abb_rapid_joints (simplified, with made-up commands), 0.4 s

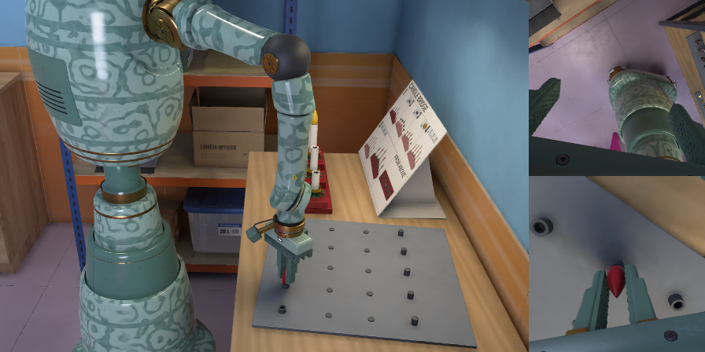R joints 24 92 -110 93 37 -2 61, 39 -575 41, -1 0 -100, 14 99 0, 18. L joints 80 58 -89 117 110 -101 90, 398 262 271, 1 0 -100, 0 -100 0, 110. Torso joints 438. Base. Camera -768 -1257 849, 65 60 -47, 69 -72 1
T_ROB_R: MoveAbsJ [23.6,91.7,-109.8,93.2,37.3,-1.9,61.3], v10, fine, tool0;
T_ROB_R: g_MoveTo 17.9;
T_ROB_L: MoveAbsJ [79.8,58.3,-89.0,116.6,109.9,-100.8,90.0], v10, fine, tool0;
T_ROB_L: g_MoveTo 110.0;
Set_torso [437.9];
Set_base [0.0,0.0,0.0];

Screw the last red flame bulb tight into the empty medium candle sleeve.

T_ROB_R: MoveAbsJ [18.7,93.7,-104.6,95.3,40.2,-2.2,58.2], v60, fine, tool0;
T_ROB_R: g_MoveTo 11.9;
